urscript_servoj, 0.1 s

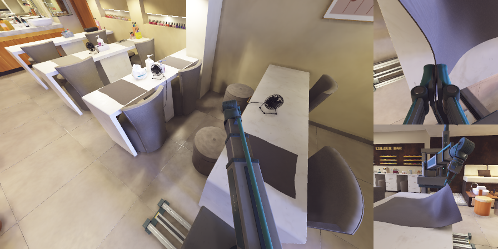R joints -31 97 89 69 -17 -114 32, 550 229 141, -11 -39 -92, -7 -92 39, 2. Torso joints 545. Base. Camera 21 215 774, 56 38 -74, 56 -83 0
servoj([-0.5426, 1.6926, 0.089, 0.069, -0.3039, -1.9845, 0.5534])
rq_move(250)
set_torso([0.545])
set_base([0.000, 0.000, 0.0000])

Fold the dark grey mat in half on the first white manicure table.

servoj([-0.4726, 1.7759, 0.079, 0.059, -0.2753, -1.9791, 0.4661])
rq_move(255)
